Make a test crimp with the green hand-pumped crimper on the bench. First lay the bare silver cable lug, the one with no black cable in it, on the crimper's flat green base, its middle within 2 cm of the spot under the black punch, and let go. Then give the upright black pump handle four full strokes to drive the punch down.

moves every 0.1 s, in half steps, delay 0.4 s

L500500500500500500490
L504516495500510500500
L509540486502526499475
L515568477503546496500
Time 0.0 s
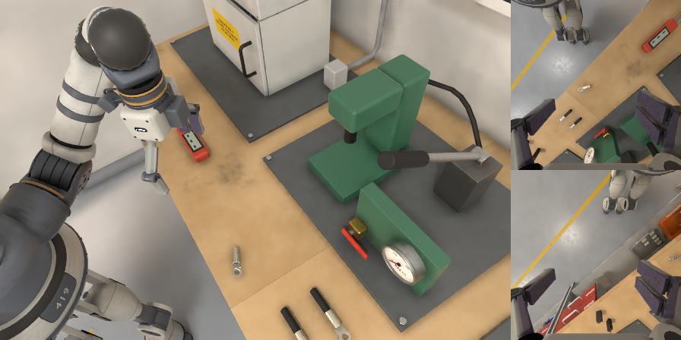C553 R427611240500600500525500597120e371582214 L454609347500600500526500597120e420582397

L517584471504558495460
L518598470504566494461
L518606470504572494463e539542505
L518608470502574495500e540546504
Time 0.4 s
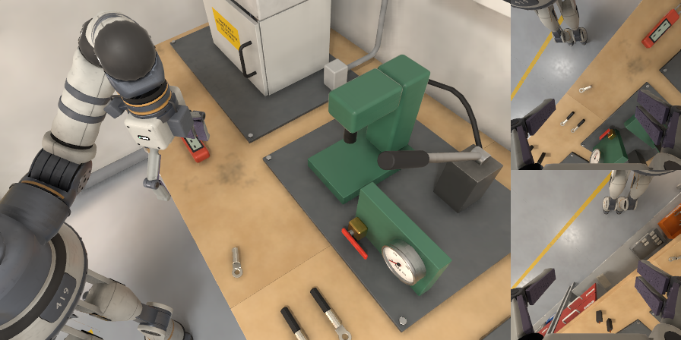C553 R427611240500600500525500597120e371582214 L455614345500600500536499593120e421583397

L523608470503574496482e541546497
L523602470503570496500e537540492
L524596472503564496490e535540489
L518582475502556495500e528534490
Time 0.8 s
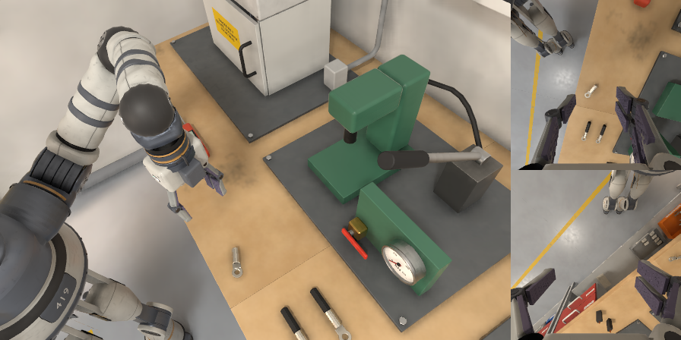C553 R427611240500600500525500597120e371582214 L458633339505600503572495569061e427589398

L515572477502548495500e526532489
L509546482500532496500
hold
hold
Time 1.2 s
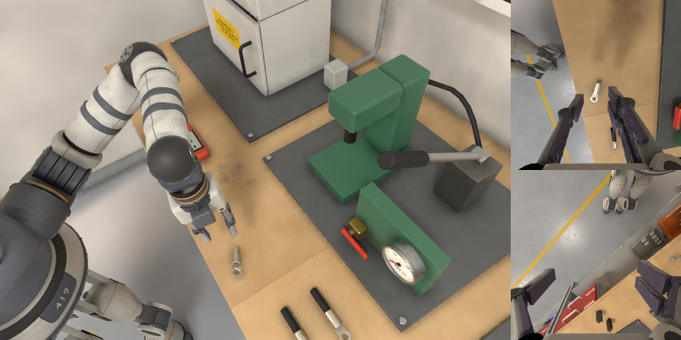C553 R427611240500600500525500597120e371582214 L462652334507600502595492531040e434597397

hold
L500500500
L500502500500500500496
L500516500500498500500
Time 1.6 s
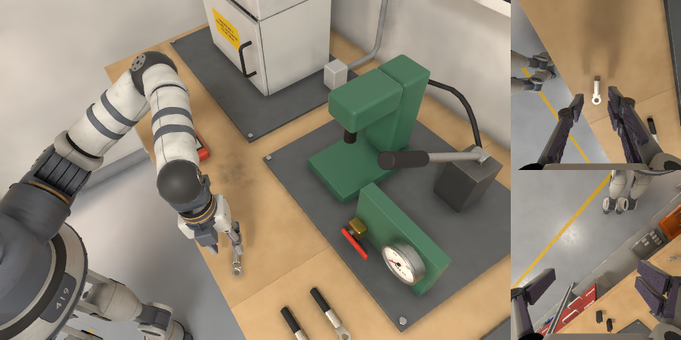C553 R427611240500600500525500597120e371582214 L464661331510600501599490512040e438601395

L501540502500494500495
L503558501500492500505
L504564503500494500500
L504552500500496500500
L504540500
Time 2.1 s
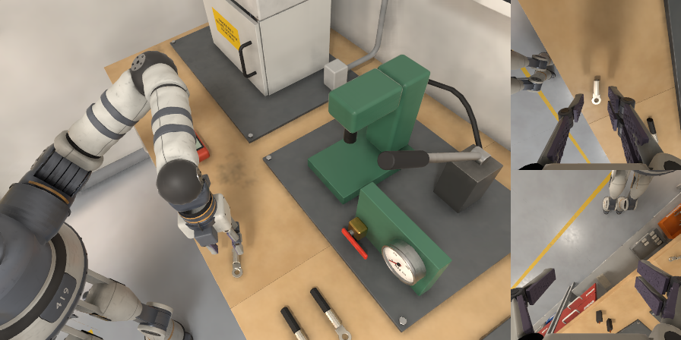C553 R427611240500600500525500597120e371582214 L464661331510600501599490513040e438601395

L502522499
L502510499
L500502500
L500502500500500500465
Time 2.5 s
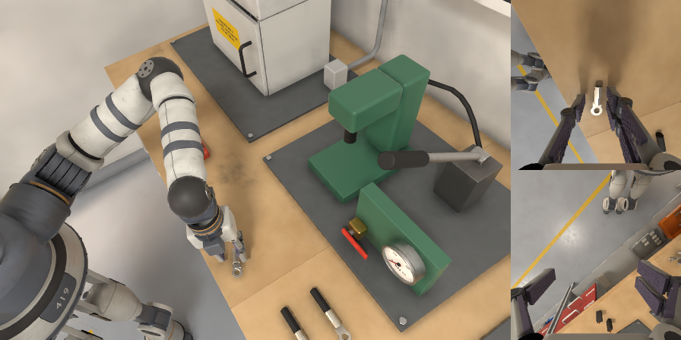C553 R427611240500600500525500597120e371582214 L464672332510600502598490517035e440605394

hold
hold
hold
hold
hold
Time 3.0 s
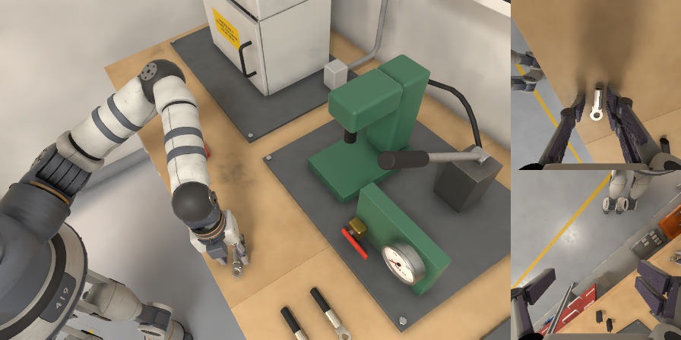C553 R427611240500600500525500597120e371582214 L465675331510600502598490517035e441606394

hold
hold
hold
hold
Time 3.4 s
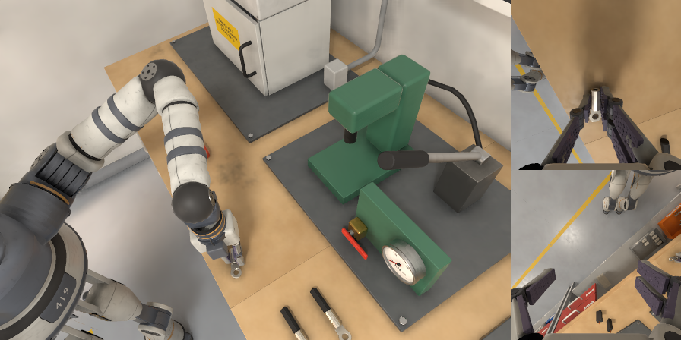C553 R427611240500600500525500597120e371582213 L465675331510600502598490517014e441606394

L505478504502496495500e496498506
L510454511503492489500e488484508
L523434519505490484500
L535434529507488483500
L558450547508486480500
L573470564509484478500
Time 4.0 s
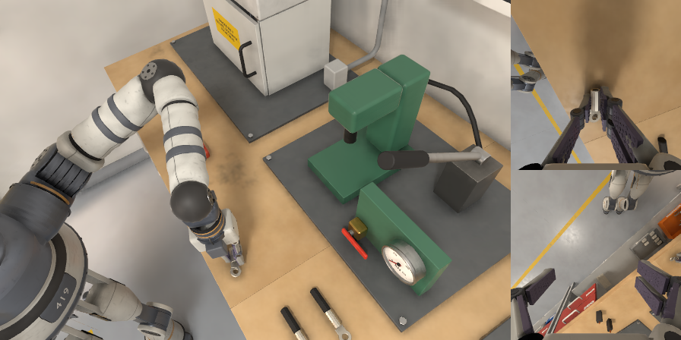C553 R427611240500600500525500597120e371582214 L465673332512599502598488519014e440606394

L587486577510484475500e490508528
L590492582510484475500e493514526
L593494585510484477500e494514523
L595496584510484477500e498514514
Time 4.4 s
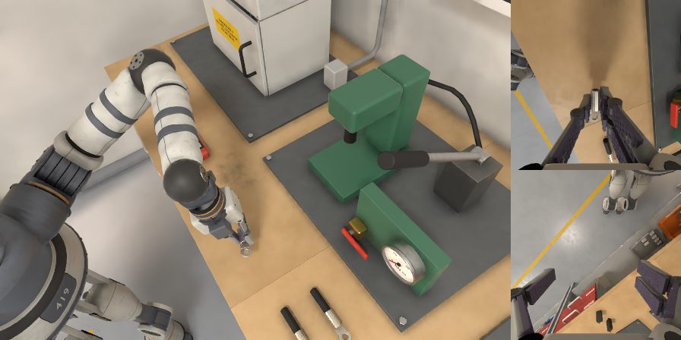C553 R427611240500600500525500597120e371582214 L473662339523597508594476526014e437601397

L597492583510484475500e498514514
L598492580510484475500e502514508
L597496578508486476500e506516504
L597502578509486478500e509518500
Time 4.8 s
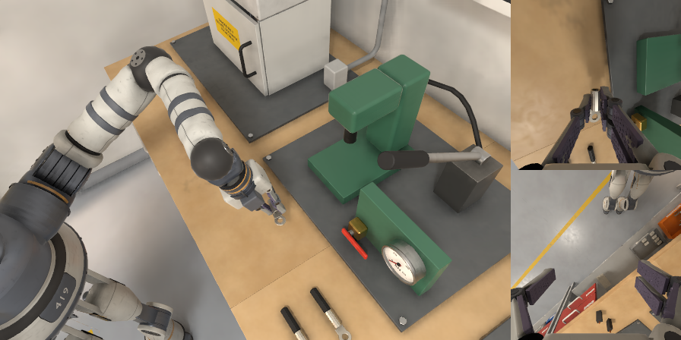C553 R427611240500600500525500597120e371582213 L491660354535592516586461534014e435603402

L591508572507490483500
L582514563505494488500
L569520547
L558522533
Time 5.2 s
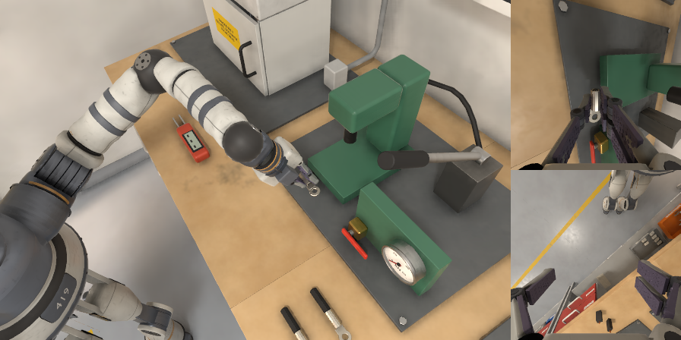C553 R427611240500600500525500597120e371582213 L509659369546585525576448539014e436606403

L541522524
L528518515
L514512509
hold
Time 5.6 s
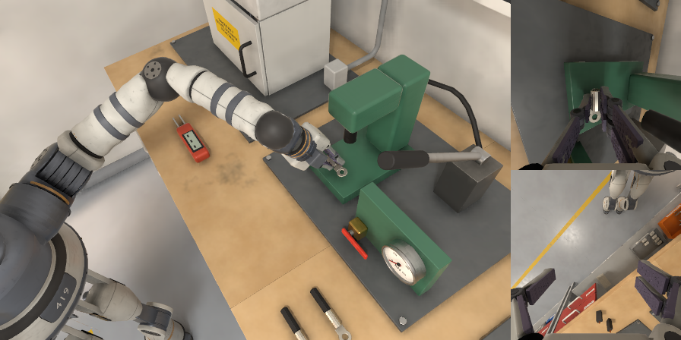C553 R427611240500600500525500597120e371582213 L524662380549582529571443541014e439609401

L501504502
hold
hold
L500502500500500500515
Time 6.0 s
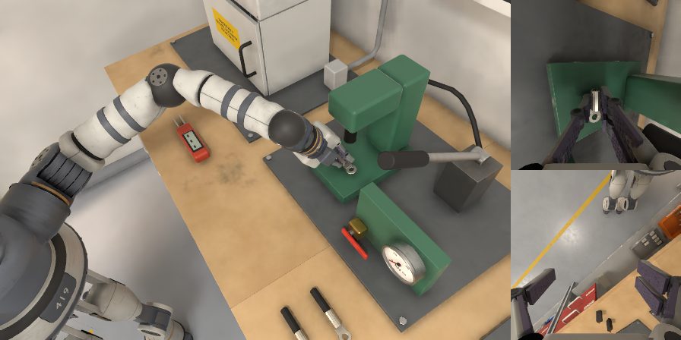C553 R427611240500600500525500597120e371582214 L529665383550581529570442541014e441611399

L500502500500500500512
L500498500
L499496498
L492486493
L479480486500500500503
L465466480
L455462474500500500509e481482519
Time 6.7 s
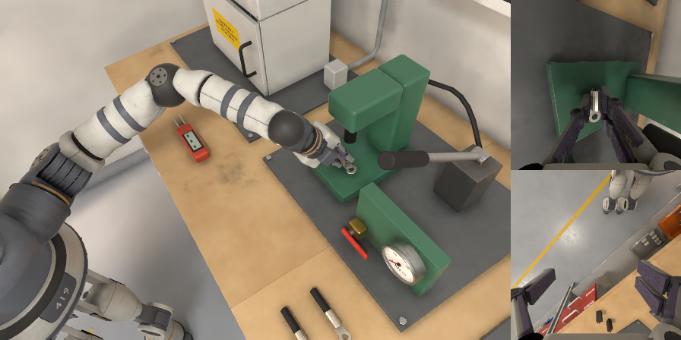C553 R427611240500600500525500597120e371582213 L529664383551581529570442541019e441611399

L444456466
L440454461501500502505
L440454461
L448462468
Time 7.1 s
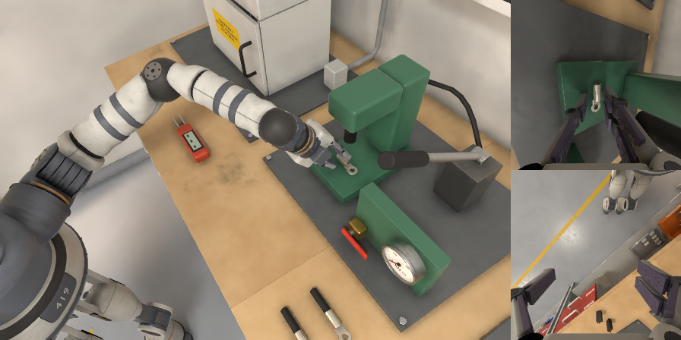C553 R427611240500600500525500597120e371582214 L524660381551581529570441541031e439609400

L466476482
hold
hold
hold
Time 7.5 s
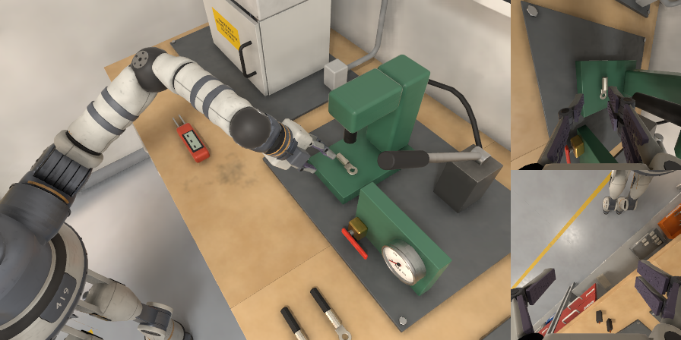C553 R427611240500600500525500597120e371582214 L513651374551581529570441540040e435604403

hold
L507478483497504495503
L516456469495508489507
L525430456494514483500
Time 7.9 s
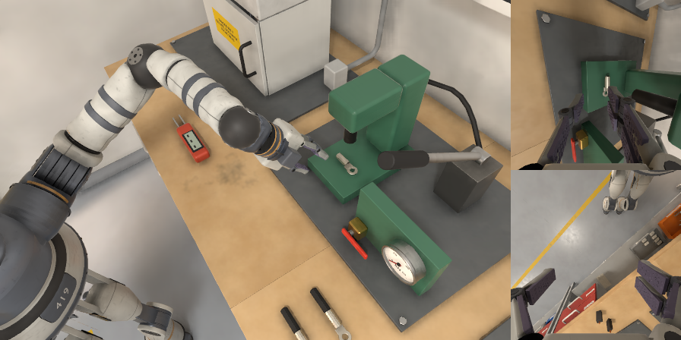C553 R427611240500600500525500597120e371582214 L510649372551581529570441540040e433602404

L529418451493516479512e496484488
L526408446493520477500e495482489
L522404442492520475504e494480488
L523404443491520473500e494478488
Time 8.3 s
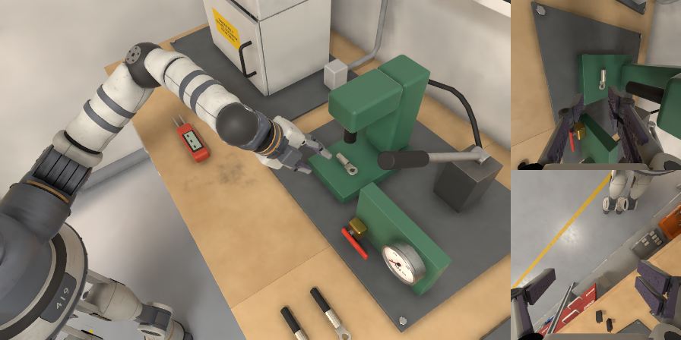C553 R427611240500600500525500597120e371582214 L512644369555579526569439539041e433601402

L526410446492520475505e497484486
L532406445491520473500
L533410442492520475503
L536412439492518475500
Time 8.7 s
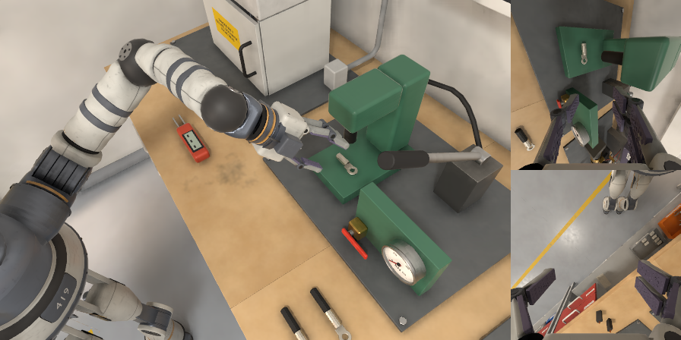C553 R427611240500600500525500597120e371582214 L516626358569571514564431534056e432597400

L539422440493518477500
L549448443495514482500
L559474445496510488500
L560500451498504492500e533516438
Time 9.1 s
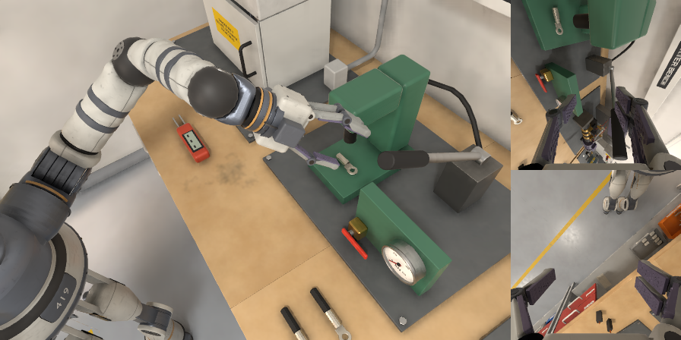C553 R427611240500600500525500597120e371582214 L522609347580560501556423531064e432593395

L554514461497502495505
L541518474
L529514483
L515508490
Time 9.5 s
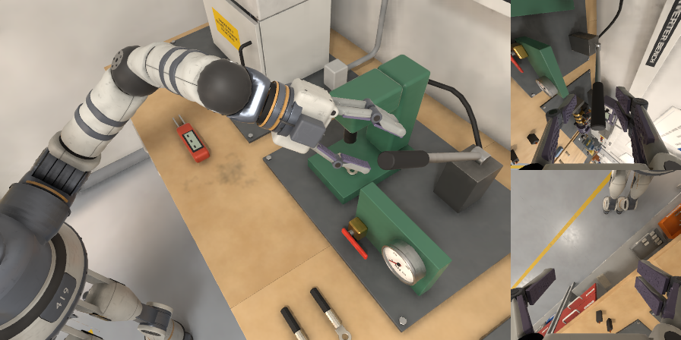C553 R427611240500600500525500597120e371582214 L532599336585552492552419529064e435591385

L507504496502500499505
L503502501502498499497
L501502502500498500460
L500502500500500500460
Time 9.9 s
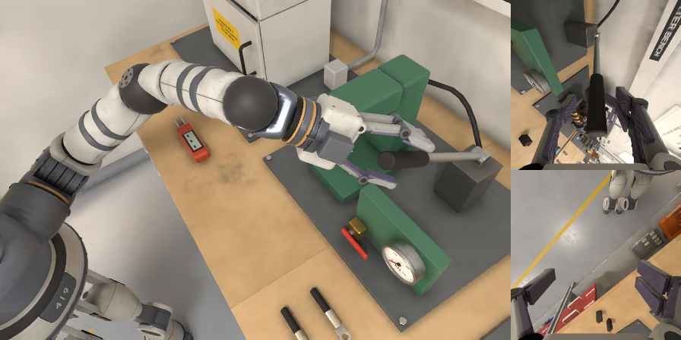C553 R427611240500600500525500597120e371582214 L539602331586551492551419529068e440595376

L500500500500500500460
L500500500500500500460
L500500500500500500471
hold
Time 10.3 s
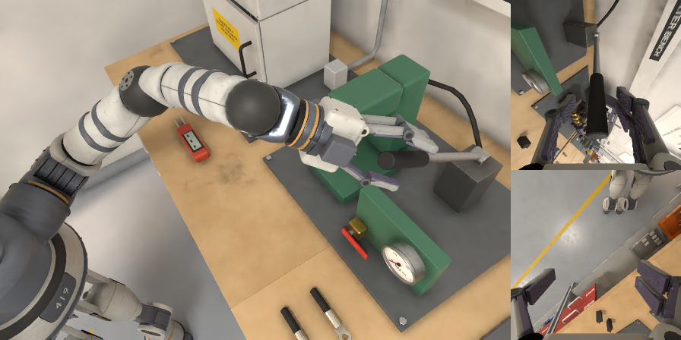C553 R427611240500600500525500597120e371582214 L540602331586550492550419529058e440595375

hold
hold
hold
hold
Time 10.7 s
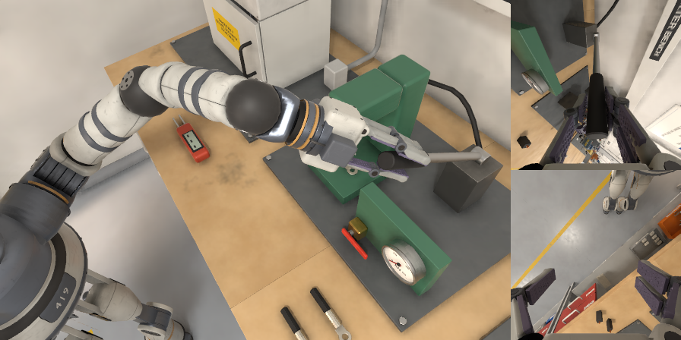C553 R427611240500600500525500597120e371582214 L540602331586550492550418529026e440595375

L490518494504500494500
L480536488509500486500
L469564480515500477500
L462584475519502472500e500514536
L462598475523502470500e510526524
L469598480523502470500
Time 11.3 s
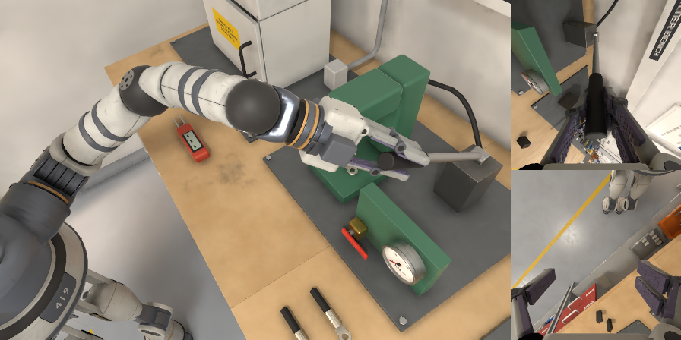C553 R427611240500600500525500597120e371582213 L540603331587549493549417529025e440595376

L478588484518502475500
L484578490516502478500
L489558492511500486500
L493536495508500494500
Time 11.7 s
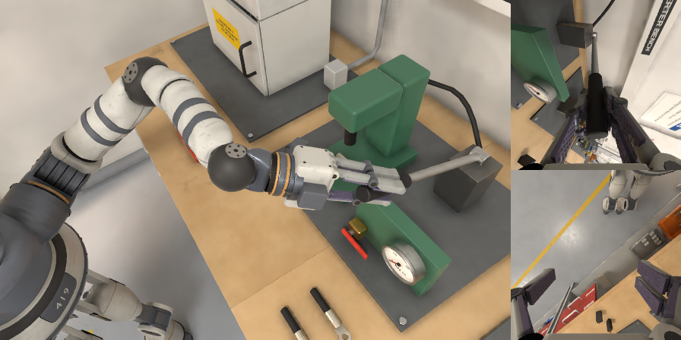C553 R427611240500600500525500597120e372582213 L533616327595530498530407519025e440597383

L499504498501500506500
L505474502495500516500
L513440507487500527500
L520418512482500534500e478462505
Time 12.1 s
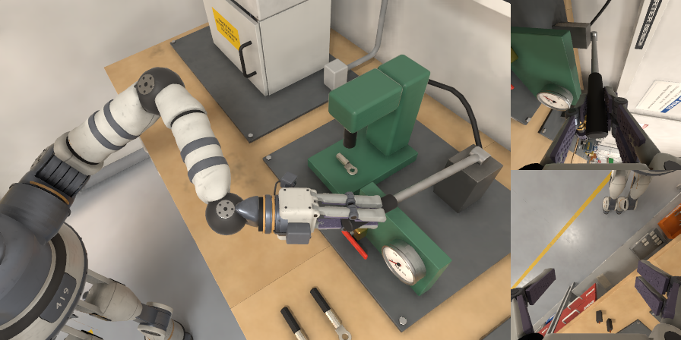C553 R427611240500600500525500597120e371582213 L530630325599513499513401509025e443603383

L527406518479500538500e479464498
L532408522479500538500e489476483
L532418524480500531500
L530434523482498527500
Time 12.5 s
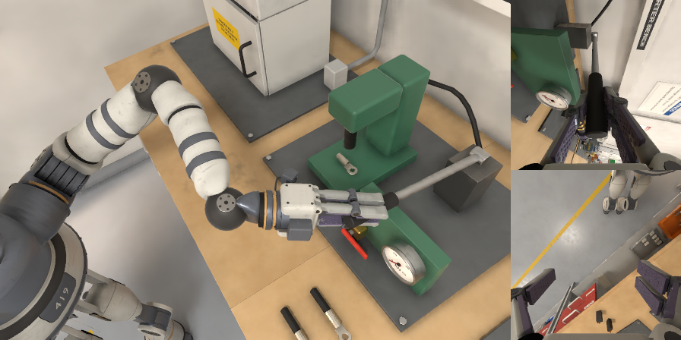C553 R426611240500600500525500597120e371582213 L531626325598520499520403512025e441600383

L521456519487498518500
L511476512
L495506503501496497500
L483530493507496487500
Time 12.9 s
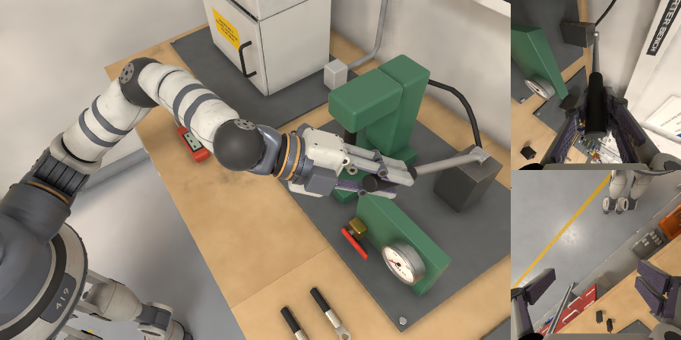C553 R427611240500600500525500597120e371582213 L537608329590543494544413524026e439595380

L468562485515498477500
L461586482519500472500e497510542
L461604482522500468500e508524529
L466608486523500470500e519534511
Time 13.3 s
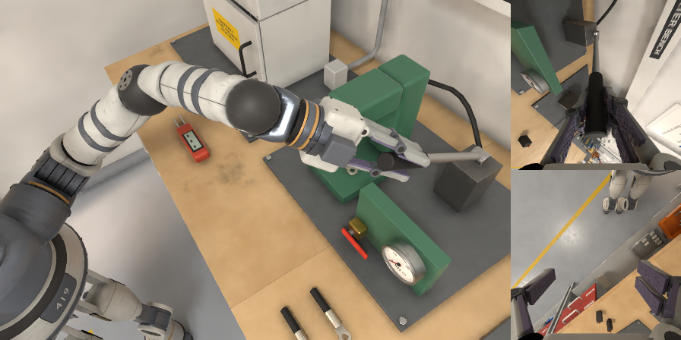C553 R427611240500600500525500597120e371582214 L540602331587549492549418528025e440594376

L475600490519500472500
L484584495517500480500
L490558498511500487500
L496538500
